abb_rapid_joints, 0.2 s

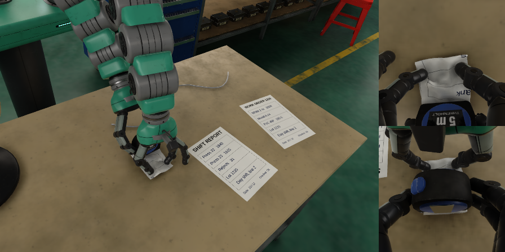R joints -35 15 13 27 55 -13 45, 747 -24 40, 72 -13 -69, -17 -98 1, 65, tips 0 -42 145, 12 40 146, -12 41 147. L joints -3 24 -11 8 4 22 95, 815 -37 18, 20 -2 -98, -33 -94 -5, 54, tips 0 25 145, 12 -66 147, -12 -26 146. Camera 1099 -372 602, -39 60 -70, 74 66 14
T_ROB_R: MoveAbsJ [-34.8,14.8,13.4,26.9,54.9,-13.1,44.9], vmax, fine, tool0;
T_ROB_R: g_MoveTo 65.3;
T_ROB_R: Set_thumb [0.0,-41.9,145.5];
T_ROB_R: Set_index [11.5,39.8,146.4];
T_ROB_R: Set_middle [-11.5,41.1,146.6];
T_ROB_L: MoveAbsJ [-3.2,23.7,-11.4,7.9,3.8,21.8,94.8], vmax, fine, tool0;
T_ROB_L: g_MoveTo 53.6;
T_ROB_L: Set_thumb [0.0,25.0,144.6];
T_ROB_L: Set_index [11.5,-65.9,146.9];
T_ROB_L: Set_middle [-11.5,-25.6,146.0];

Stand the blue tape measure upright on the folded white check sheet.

T_ROB_R: MoveAbsJ [-34.8,14.8,13.4,26.9,54.8,-13.1,45.0], vmax, fine, tool0;
T_ROB_R: g_MoveTo 50.4;
T_ROB_R: Set_thumb [0.0,-18.2,140.7];
T_ROB_R: Set_index [11.5,19.6,142.7];
T_ROB_R: Set_middle [-11.5,23.8,143.8];
T_ROB_L: MoveAbsJ [-3.2,23.8,-11.5,7.9,3.4,21.6,95.2], vmax, fine, tool0;
T_ROB_L: g_MoveTo 54.4;
T_ROB_L: Set_thumb [0.0,26.4,145.3];
T_ROB_L: Set_index [11.5,-65.8,146.9];
T_ROB_L: Set_middle [-11.5,-24.7,146.4];
